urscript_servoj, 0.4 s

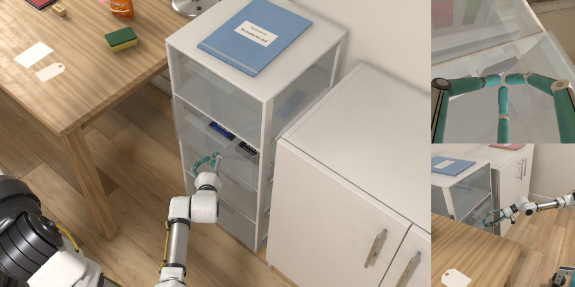R joints 42 32 -52 98 37 -22 -29, 752 9 510, 61 67 -42, -10 59 80, 8, tips 0 -10 199, 8 5 199, -10 6 200. Torso joints 105. Camera 127 -829 1909, 38 49 -78, 77 -64 -3
servoj([0.7406, 0.5637, -0.9010, 1.7188, 0.6396, -0.3784, -0.5007])
rq_move(243)
set_thumb([0.000, -0.010, 0.199])
set_index([0.008, 0.005, 0.199])
set_middle([-0.010, 0.006, 0.200])
set_torso([0.105])

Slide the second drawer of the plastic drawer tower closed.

servoj([0.8148, 0.5419, -0.9366, 1.6461, 0.6964, -0.3672, -0.5220])
rq_move(237)
set_middle([-0.016, 0.007, 0.201])
